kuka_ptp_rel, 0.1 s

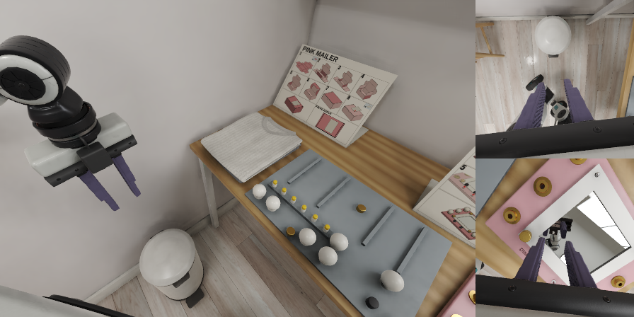R joints 11 113 -52 113 -81 46 10, 259 -530 77, 0 0 -100, -7 -100 0, 38. L joints 102 77 -93 133 98 -95 -64, 319 303 224, 0 0 -100, 86 -51 0, 36. Torso joints 373. Base. Camera 148 19 583, 67 16 -73, 23 -97 0

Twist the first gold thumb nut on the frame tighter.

R: PTP_REL {A1 -0.58, A2 -0.65, A3 1.64, A4 1.47, A5 -1.81, A6 1.34, A7 -1.04}
L: PTP_REL {A1 -0.01, A2 -0.06, A3 -0.01, A4 -0.04, A5 0.00, A6 0.00, A7 0.01}
